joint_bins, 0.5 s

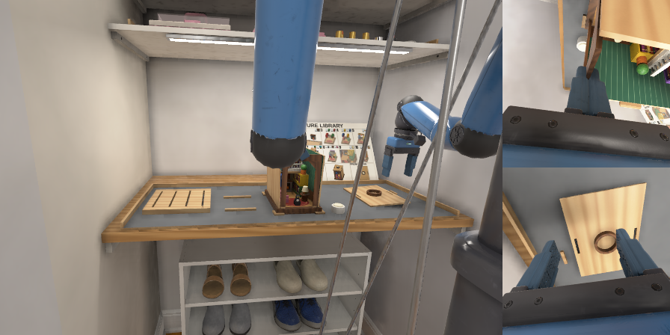R joints 14 14 94 1 -103 -14, 522 -321 119, 8 0 -100, 0 100 0, 76. L joints -7 8 109 34 -110 -70, 463 48 194, -1 -53 -85, 100 -1 0, 4. Torso joints 841. Base. Camera -286 322 328, 96 -15 -22, -15 -99 2

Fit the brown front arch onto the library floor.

128 128 128 128 128 128 204 128 128 127 128 129 127 5 128 128 128 128
